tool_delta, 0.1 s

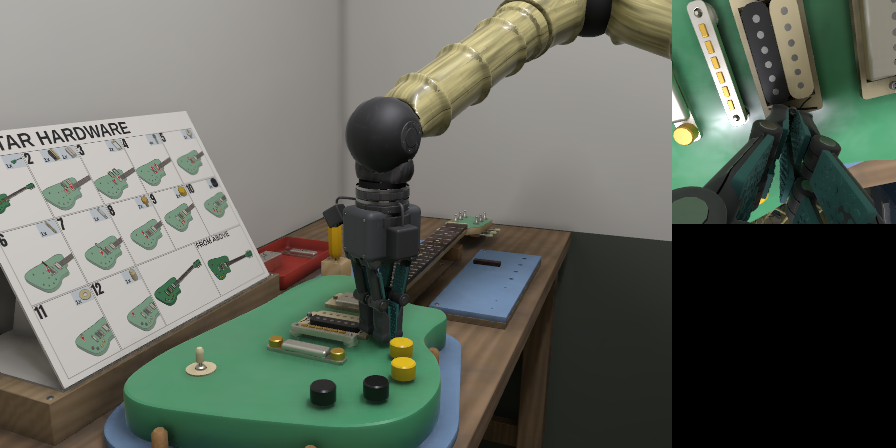R 54 311 751, 0 100 0, 83 0 56, 6. Base. Camera 379, 0 24 97, 100 0 0

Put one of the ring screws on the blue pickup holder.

R501501500500500503494 B500500500
